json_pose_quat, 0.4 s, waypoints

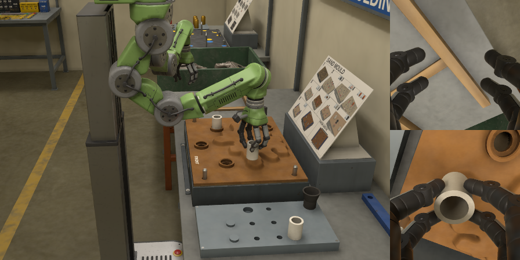R 412 -173 193, 1 -1 -100, -50 86 -1, 19, tips 19 -17 145, 18 17 146, -18 18 146, -18 -19 146. L 206 551 192, 0 0 -100, -80 59 0, 63, tips 18 39 146, 18 -40 146, -18 -39 146, -18 39 147. Base. Camera 116 -1481 891, 6 90 -43, 100 -7 0
{"right": {"position": [0.412, -0.173, 0.193], "rotation": [0.003, -0.261, 0.965, -0.005], "gripper": 0.019, "thumb": [0.019, -0.017, 0.145], "index": [0.018, 0.017, 0.146], "middle": [-0.018, 0.018, 0.146], "ring": [-0.018, -0.019, 0.146]}, "left": {"position": [0.206, 0.551, 0.192], "rotation": [0.000, 0.450, -0.893, -0.002], "gripper": 0.063, "thumb": [0.018, 0.039, 0.146], "index": [0.018, -0.040, 0.146], "middle": [-0.018, -0.039, 0.146], "ring": [-0.018, 0.039, 0.147]}, "base": [0.000, 0.000, 0.000]}

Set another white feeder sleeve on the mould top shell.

{"right": {"position": [0.336, -0.133, 0.191], "rotation": [-0.001, -0.261, 0.965, 0.000], "gripper": 0.004, "thumb": [0.019, -0.003, 0.140], "index": [0.018, -0.004, 0.137], "middle": [-0.018, -0.003, 0.137], "ring": [-0.018, 0.003, 0.136]}, "left": {"position": [0.205, 0.551, 0.192], "rotation": [0.000, 0.450, -0.893, -0.001], "middle": [-0.018, -0.040, 0.147], "ring": [-0.018, 0.040, 0.147]}}
